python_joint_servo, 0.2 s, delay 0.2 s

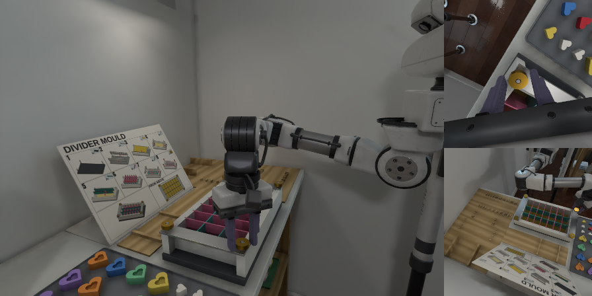R joints 15 97 -78 115 -78 98 -34, 555 298 91, 0 0 -100, 69 72 0, 38. Torso joints 581. Base. Camera 401 711 397, 42 -88 -24, -91 -42 -3
arm.servo_j([0.259, 1.692, -1.355, 2.007, -1.368, 1.708, -0.601])
arm.gripper.move(0.038)
torso.move(0.581)
base.move(0.000, 0.000, 0.000)

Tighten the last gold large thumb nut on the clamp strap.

arm.servo_j([0.259, 1.694, -1.349, 2.004, -1.362, 1.714, -1.467])
torso.move(0.578)
